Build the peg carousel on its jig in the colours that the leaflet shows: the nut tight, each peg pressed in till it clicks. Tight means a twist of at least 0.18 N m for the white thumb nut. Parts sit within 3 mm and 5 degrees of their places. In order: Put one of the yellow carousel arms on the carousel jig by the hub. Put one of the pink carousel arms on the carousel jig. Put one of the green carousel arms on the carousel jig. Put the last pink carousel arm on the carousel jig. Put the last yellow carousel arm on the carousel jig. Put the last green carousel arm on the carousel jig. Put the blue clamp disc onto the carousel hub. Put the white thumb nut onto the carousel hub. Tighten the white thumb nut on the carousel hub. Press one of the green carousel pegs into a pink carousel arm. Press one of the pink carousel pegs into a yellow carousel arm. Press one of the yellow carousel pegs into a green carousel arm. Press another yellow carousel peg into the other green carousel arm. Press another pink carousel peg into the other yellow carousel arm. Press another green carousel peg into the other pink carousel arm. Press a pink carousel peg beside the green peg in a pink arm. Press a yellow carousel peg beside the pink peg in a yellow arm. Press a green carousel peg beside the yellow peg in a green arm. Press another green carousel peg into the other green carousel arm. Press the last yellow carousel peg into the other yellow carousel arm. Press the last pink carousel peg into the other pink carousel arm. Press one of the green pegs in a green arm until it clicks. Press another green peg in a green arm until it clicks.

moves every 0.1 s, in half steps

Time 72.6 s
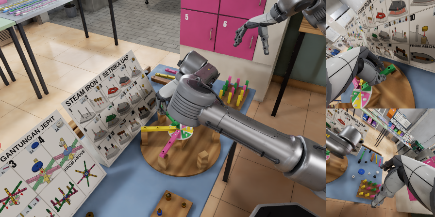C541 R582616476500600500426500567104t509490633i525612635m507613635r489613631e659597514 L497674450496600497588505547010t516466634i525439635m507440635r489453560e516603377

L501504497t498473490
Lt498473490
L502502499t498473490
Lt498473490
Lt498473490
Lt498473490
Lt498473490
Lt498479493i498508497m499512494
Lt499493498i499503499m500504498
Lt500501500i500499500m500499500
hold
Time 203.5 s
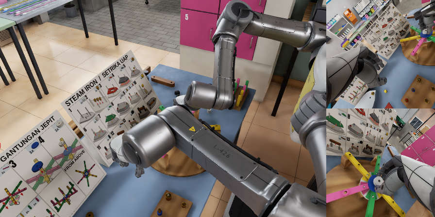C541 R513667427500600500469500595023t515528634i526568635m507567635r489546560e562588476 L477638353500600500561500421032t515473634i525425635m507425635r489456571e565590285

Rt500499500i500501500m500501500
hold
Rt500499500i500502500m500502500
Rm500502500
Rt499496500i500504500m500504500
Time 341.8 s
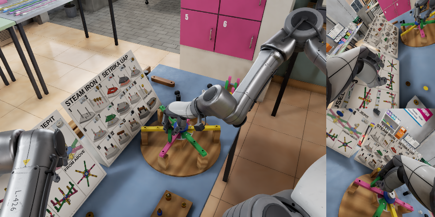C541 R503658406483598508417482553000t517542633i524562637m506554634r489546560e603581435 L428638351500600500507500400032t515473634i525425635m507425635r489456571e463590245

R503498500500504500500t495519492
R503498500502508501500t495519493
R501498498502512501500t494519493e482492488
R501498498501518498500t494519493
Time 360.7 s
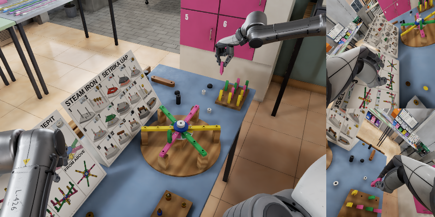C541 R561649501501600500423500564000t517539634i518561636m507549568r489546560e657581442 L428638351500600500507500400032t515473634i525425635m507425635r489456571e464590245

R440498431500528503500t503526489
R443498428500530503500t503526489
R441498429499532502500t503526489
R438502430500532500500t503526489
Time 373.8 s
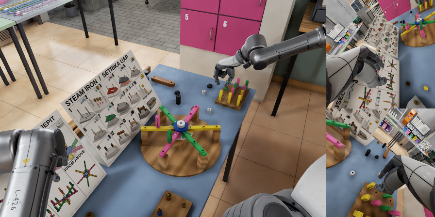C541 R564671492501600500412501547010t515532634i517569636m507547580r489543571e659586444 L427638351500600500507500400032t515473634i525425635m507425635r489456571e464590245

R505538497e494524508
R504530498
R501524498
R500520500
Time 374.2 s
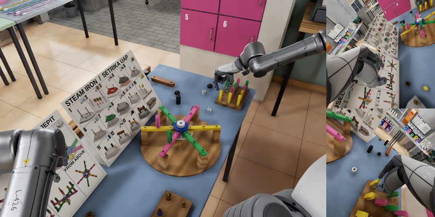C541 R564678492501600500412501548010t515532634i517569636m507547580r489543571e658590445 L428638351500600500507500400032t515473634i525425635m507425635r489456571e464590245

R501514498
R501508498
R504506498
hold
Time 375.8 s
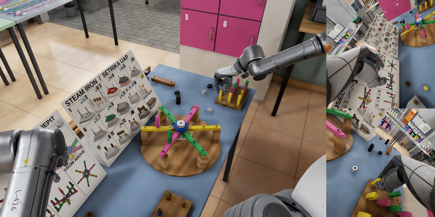C541 R564681492501600500412500548001t516537635i517562637m507547580r489543571e658592446 L428638351500600500507500400032t515473634i525425635m507425635r489456571e464590245

Rt502521491i503479490m500500496r500500497
Rt503529488i505473487
Rt503527488i505474488r500500497
Rt503527489m500500497r500500497
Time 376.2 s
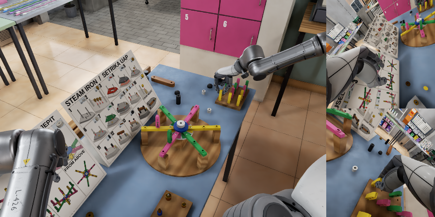C541 R564681492501600500412501548000t517539634i517561635m507547576r489543568e658592446 L428638351500600500507500400032t515473634i525425635m507425635r489456571e464590245

Rt503527489m500500497r500500497
Rt503526489m500500497r500500497
Rt503527489m500500497r500501497
Rt503526489m500500497r500501497
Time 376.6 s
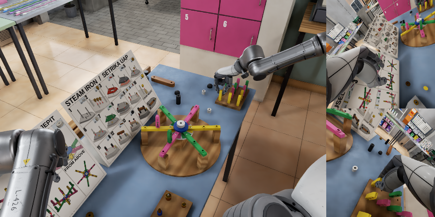C541 R564681492501600500412500548000t517539634i518561635m507547573r489544564e658592446 L428638351500600500507500400032t515473634i525425635m507425635r489456571e464590245

R503496500t503526489m500500497r500501497
R503494500t503526489m500500497r500501498
R503490500t503526489m500501497r500501498
R503488497t503526489r500502499
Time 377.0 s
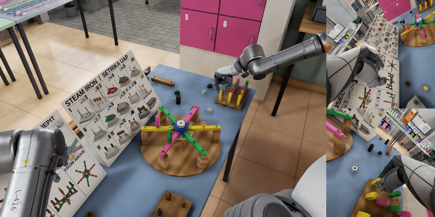C541 R564680492501600500412501548000t517539634i518561635m507548570r489545561e658592445 L428638351500600500507500400032t515473634i525425635m507425635r489456571e464590245

R503484497t503526489
R504480498t503526489
R504470498t503526489
R503456497t503526489
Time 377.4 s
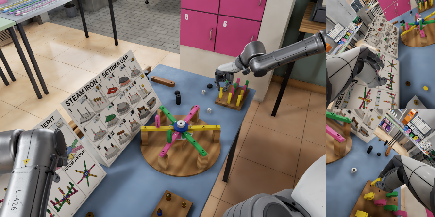C541 R564676492500600500412500548000t517539634i518561635m507548568r489547561e659589445 L428638351500600500507500400032t515473634i525425635m507425635r489456571e464590245

R503444497t503526489e500466490
R504432498t503526489e500462487
R500424490500498500500t503526489e503462487
R490420474500492500500t503526489e503464487
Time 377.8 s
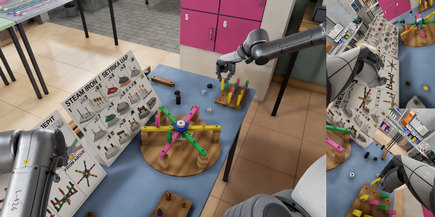C541 R564664492500600500412500547000t517539634i518561635m507548568r489547561e660581442 L428638351500600500507500400032t515473634i525425635m507425635r489456571e464591245

R481432457500484500500t503526489e499470489
R473458437500478500500t503526489e496482492
R466478424500474503500t503526489e493490497
R464492417500470503500t503526489
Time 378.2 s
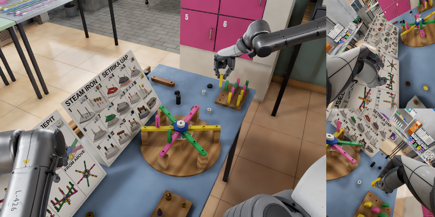C541 R558651479499600501406499533000t517539634i518561635m507548568r489547561e661576439 L427638351500600500507500400032t515473634i525425635m507425635r489456571e463591245

R467496417499468502500t503526489
R469498421499466502500t503526489
R469498426500466503500t503526489
R469498426500468503500t504526489e477506507
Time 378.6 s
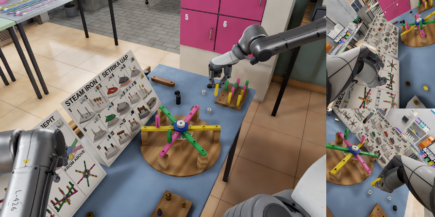C541 R550651462498600501400498508000t517539634i518561635m507548568r489547561e659576440 L428638351500600500507500400032t515473634i525425635m507425635r489456571e463591245

R469498426499468502500t504526489e472506509
R467498427497466503500t504526489e470510509
R468500428497466503500t504526489
R469500426499468502500t504526489
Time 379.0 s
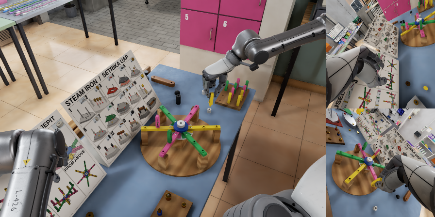C541 R543651446496600500402496483000t517539634i518561635m507548568r489547561e653577441 L428638351500600500507500400032t515473634i525425635m507425635r489456571e463591245

R468498422499468502500t504526489
R464500420499468502500t504526489
R464502420497472503500t504526489e451510507
R467498420497478503500t504526489
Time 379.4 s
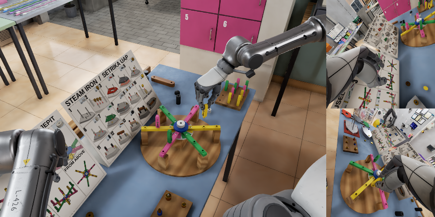C541 R534651428495600499408495460000t517539634i518561635m507548568r489547561e644579443 L427638351500600500507500400032t515473634i525425635m507425635r489456571e463591245

R469496421499484502500t504526489
R469500424t504526489
R473504435t504526489
R479510447t504526489e458482489
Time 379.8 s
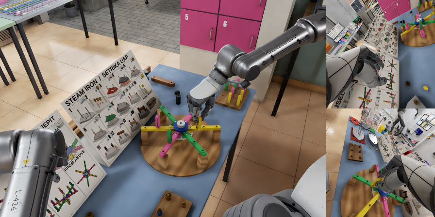C541 R527651412495600498411495454000t517539634i518561635m507548568r489547561e633576441 L427638351500600500507500400032t515473634i525425635m507425635r489456571e463590245

R485518462t504526489e465490490
R494526479t504526489e475502496
R500524490t504526489
R503516497t504526489
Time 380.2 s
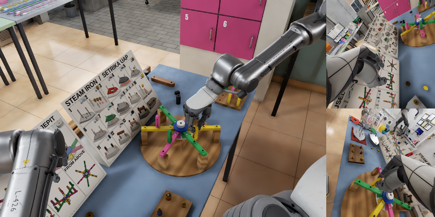C541 R524656407495600498411494454000t517539634i518561635m507548568r489547561e628575440 L427638351500600500507500400032t515473634i525425635m507425635r489456571e463591245

R504510498t504526489
Rt504526489
Rt504526489
Rt504526489
R503498500t504526489
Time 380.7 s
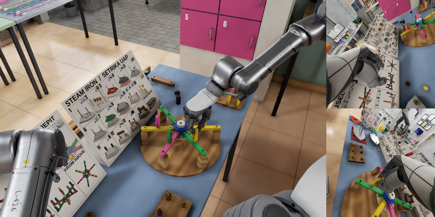C541 R525658407495600498411494454000t517539634i518561635m507548568r489547561e628576440 L427638351500600500507500400032t515473634i525425635m507425635r489456571e463591245

Rt504526489
R502500501t504526489
R502500501501498498500t504526489
R502500501t504526489
Rt504526489
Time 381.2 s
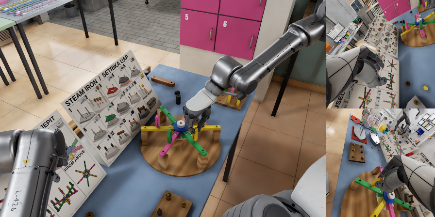C541 R524658407495600498412495453000t517539634i518561635m507548568r489547561e627576440 L427638351500600500507500400032t515473634i525425635m507425635r489456571e463591245

Rt504526489
Rt504526489
Rt504526489
Rt504527489
R503500500
hold
R503502500
hold
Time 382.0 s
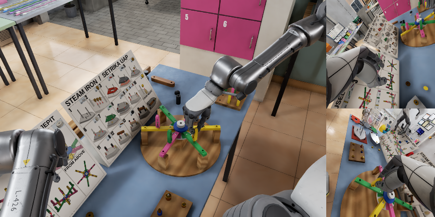C541 R524658407495600498412495453000t517540634i518561635m507548568r489547561e627576440 L428638351500600500507500400032t515473634i525425635m507425635r489456571e463591245

R503502500
hold
R503502497
R503504497
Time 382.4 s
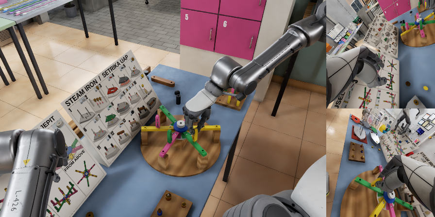C541 R524659407495600498412495453000t517540634i518561635m507548568r489547561e627577440 L428638351500600500507500400032t515473634i525425635m507425635r489456571e463591245

R504504498
hold
hold
R503504500
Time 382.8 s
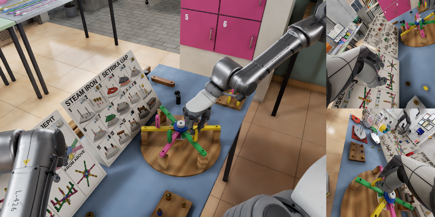C541 R524659407495600498412495453000t517540634i518561635m507548568r489547561e627577440 L428638351500600500507500400032t515473634i525425635m507425635r489456571e463591245

R503506500
R503508500
R503510503
R503512500
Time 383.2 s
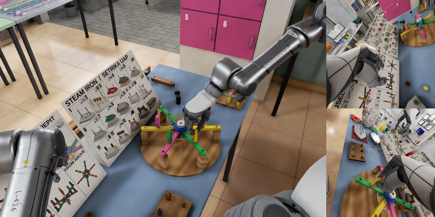C541 R524660408495600498412495453000t517540634i518561635m507548568r489547561e627577441 L428638351500600500507500400032t515473634i525425635m507425635r489456571e463591245

R503512500
R503512500
R503512500
hold
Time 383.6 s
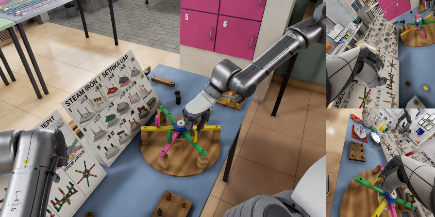C541 R524661407495600498412495453000t517540634i518561635m507548568r489547561e626578441 L428638351500600500507500400032t515473634i525425635m507425635r489456571e463591245

R506508499
R504504501
R504498501
R503494500
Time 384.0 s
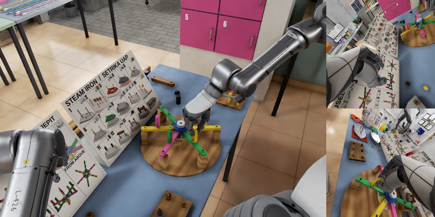C541 R524661407496600498412495453000t517540634i518561635m507548568r489547561e627578441 L427638351500600500507500400032t515473634i525425635m507425635r489456571e463591246

R503490500
R503490500
hold
R503496497
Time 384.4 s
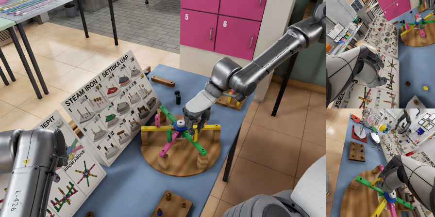C541 R524660408495600498412495453000t517540634i518561635m507548568r489547561e627578441 L428638351500600500507500400032t515473634i525425635m507425635r489456571e463591245

hold
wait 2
R504500498t503515495i502485495
R503504500t500501500i500499500
Rt500499500i500501500e493498499
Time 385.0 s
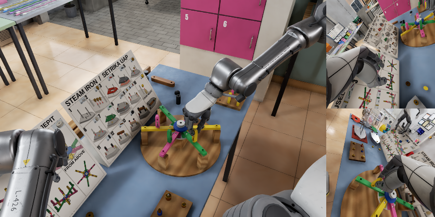C541 R524660407495600498412495453000t517539634i517562636m507548568r489547561e627578441 L428638351500600500507500400032t515473634i525425635m507425635r489456571e463591245

hold
R504498498t500500499i500500499
R504496498t500500499i500500499
R503490500t500496499i500504499
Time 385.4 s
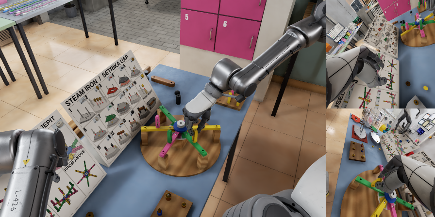C541 R524660407495600498412495453003t516537634i517564635m507548568r489547561e627577441 L427638351500600500507500400032t515473634i525425635m507425635r489456571e463590245

R503484500t499494500i499506500m500498504r500498505
R504476498m500497505r500497507
R504470501t500498501m500499508r500497507
R508460506m500500504r500499506
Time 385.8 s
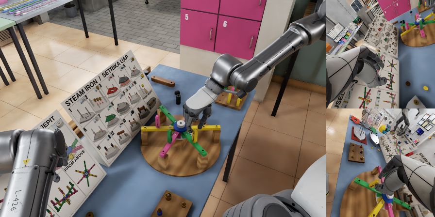C541 R524656408495600498412495453010t515531634i517570635m507546573r489544567e628575440 L428638351500600500507500400032t515473634i525425635m507425635r489456571e463590245

R516454515i500499500m500500503
R528464535501504498500m500500502
R537480556501510498500m500500502r500500501e544500502
R546492568500516500500m500500502e553498501
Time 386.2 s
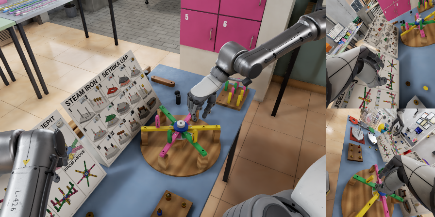C541 R530648416496600499410496457009t516532634i517569635m507546577r489543571e637574441 L428638351500600500507500400032t515473634i525425635m507425635r489456571e463591245

R549500573500522500500m500500502
R549502576500528497500m500500502
R548502575500532497500m500501502
R546502570501532498500e542486490
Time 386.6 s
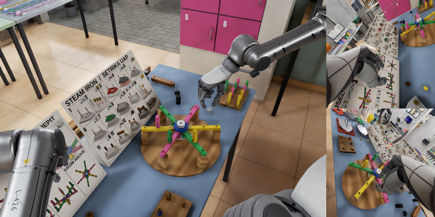C541 R540649432496600499403496476009t516532634i517569635m507546579r489543571e650574440 L428638351500600500507500400032t515473634i525425635m507425635r489456571e463591245

R544502566501532498500
R543500565503534497500
R543502565501534498500
R542502565501532498500
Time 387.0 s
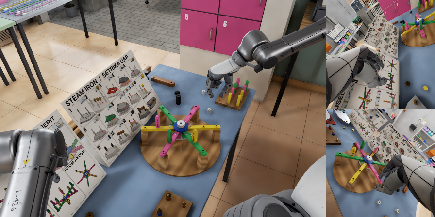C541 R549649447498600500400498501009t516532634i517569635m507547580r489543571e658572438 L427638351500600500507500400032t515473634i525425635m507425635r489456571e463591245

R544504564501532498500
R547502566501532498500e526498493
R549500570501532498500e523498493
R549500573501532498500e524504496
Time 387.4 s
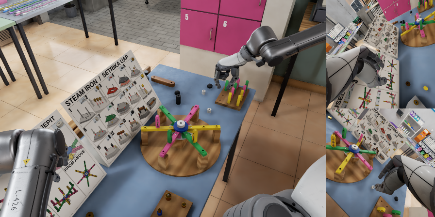C541 R559650462499600500403499526009t516532634i517569635m507547580r489543571e665572436 L428638351500600500507500400032t515473634i525425635m507425635r489456571e463591245

R553502574500530497500e522510498
R554506577500528497500e518510499
R549512576500522500500e512512502
R543530565502514501500
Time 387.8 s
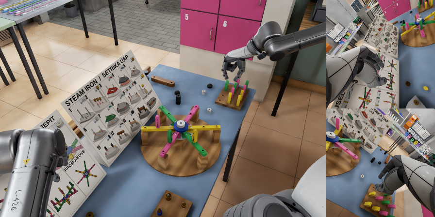C541 R568651477500600500410500543009t516532634i517569635m507547580r489543571e670574436 L428638351500600500507500400032t515473634i525425635m507425635r489456571e463591245

R534552553
R522566530501502498500
R510570510
R503560500
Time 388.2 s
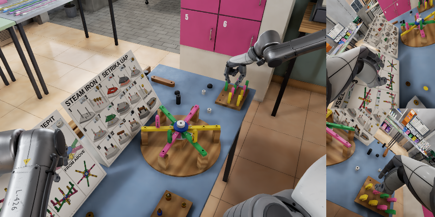C541 R574666487501600499412501548009t516532634i517569635m507547580r489543571e669581439 L428638351500600500507500400032t515473634i525425635m507425635r489456571e463591245

R501548496
R502540494e491524511
R503538497e492522509
R501532498e494522508
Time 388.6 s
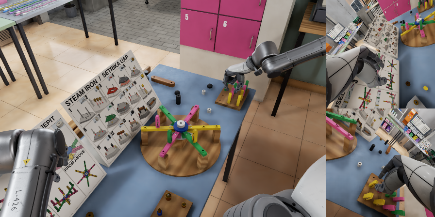C541 R574675487501600500412501547009t516532634i517569635m507547580r489543571e668587441 L428638351500600500507500400032t515473634i525425635m507425635r489456571e464591245

R504526498e497520507
R503518500
R503514500
R501510498
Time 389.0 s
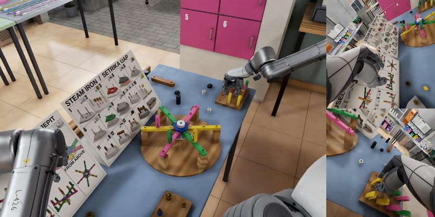C541 R574680487501600500412501547009t516532634i517569635m507547580r489543571e668590443 L428638351500600500507500400032t515473634i525425635m507425635r489456571e463590245

R501506498
R503502500
hold
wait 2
Rt501504500i500497500
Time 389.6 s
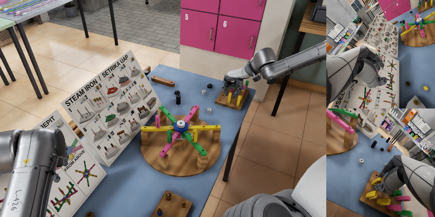C541 R574681487500600500412500547009t516532634i517569635m507547580r489543571e668591443 L428638351500600500507500400032t515473634i525425635m507425635r489456571e463591245

Rt501505500i500496500
Rt501505500i500496500
Rt501504500i501495500
Rt501504500i501495500
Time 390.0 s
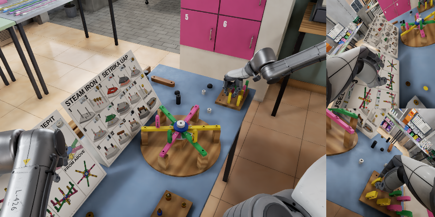C541 R574681487500600500412500547002t516537634i517565636m507547580r489543571e668591443 L428638351500600500507500400032t515473634i525425635m507425635r489456571e463591245

Rt501504500
Rt500506498i500495498
Rt501516494i502484494m500500497r500501497
Rt503525489i505475488r500500497
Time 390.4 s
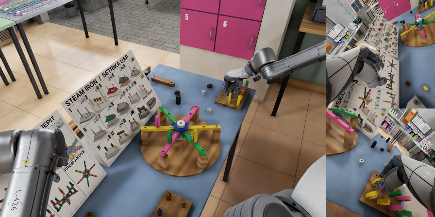C541 R574681487500600500412500547000t517539634i517563635m507547579r489544570e668591443 L428638351500600500507500400032t515473634i525425635m507425635r489456571e463591245

Rt503527488i505474487m500500496r500500497
Rt503527488i505473487m500500497r500500497
Rt503527489i505474488m500500497r500500497
R501494498t503526489m500500497r500500497
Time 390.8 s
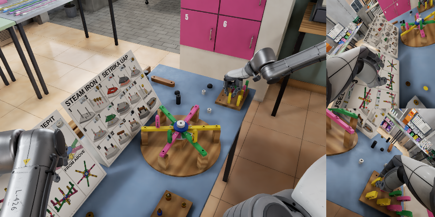C541 R574681487500600500412500547000t517540634i518562635m507547575r489544566e668591443 L428638351500600500507500400032t515473634i525425635m507425635r489456571e463591245

R501490498t503526489m500500497r500501497
R503486500t503526489m500500497r500501497
R503482500t503526489m500500497r500501497
R503478500t503526489m500500497
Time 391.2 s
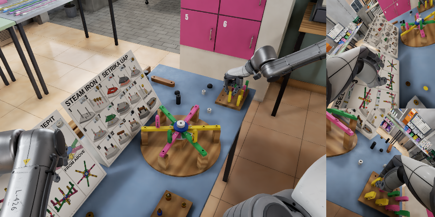C541 R574679487500600500412500548000t517540634i518562635m507547571r489545562e668589442 L428638351500600500507500400032t515473634i525425635m507425635r489456571e463591245

R501468498t503526489m500500497r500501498
R501454496t503526489m500501498
R501440496t503526489r500502499e497460487
R500428497t503526489m500501499e497456485
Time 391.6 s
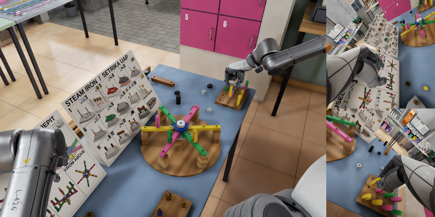C541 R574669487500600500412500547000t517540634i518562635m507548568r489546560e669583440 L428638351500600500507500400032t515473634i525425635m507425635r489456571e463591245

R492422494500496500500t503526489e494458485
R476422486500486500500t503526489
R455436474500478500500t503526489
R436460461500472500500t503526489
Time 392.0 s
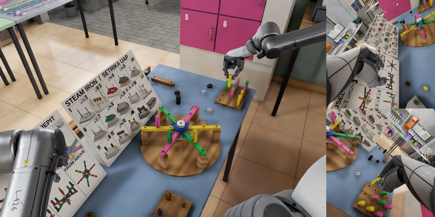C541 R568653484500600501408499539000t517540634i518562635m507548568r489547560e667575438 L428638351500600500507500400032t515473634i525425635m507425635r489456571e463591245

R430480456502468501500t503526489
R431492458500466503500t503526489e451512517
R435496460500466503500t503526489e448518517
R436498461500468503500t503526489e449526518
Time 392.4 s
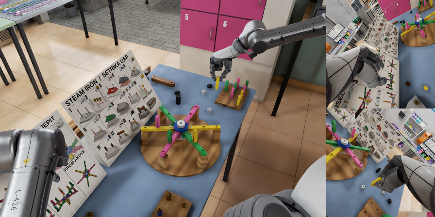C541 R552651475498600501401498514000t517540634i518562635m507548568r489547560e657577441 L427638351500600500507500400032t515473634i525425635m507425635r489456571e463591245

R438498463500468503500t503526489e448530520
R439496464499466504500t503526489e447532519
R441498465497466503500t503526489e443536516
R438498463499466502500t503526489e437538514
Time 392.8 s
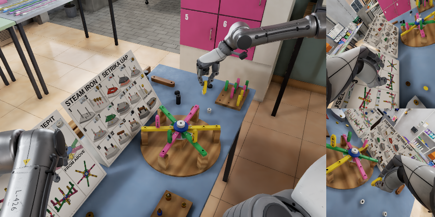C541 R540651468497600500400497492000t517540634i518562635m507548568r489547560e646583444 L428638351500600500507500400032t515473634i525425635m507425635r489456571e464591245

R433498462500466503500t503526489e432536512
R433496459500468503500t503526489e427534505
R430496456499470504500t503526489e422532501
R427498454499472504500t503526489e416530496
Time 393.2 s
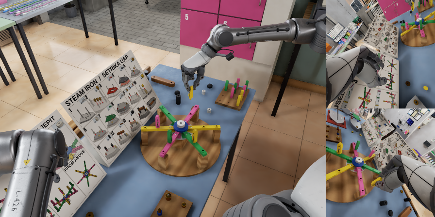C541 R522650458495600499407495464000t517540634i518562635m507548568r489547560e630590445 L427638351500600500507500400032t515473634i525425635m507425635r489456571e464591245

R428500455499478502500t503526489
R434504457500488500500t503526489
R442506464t503526489
R453512470t503526489
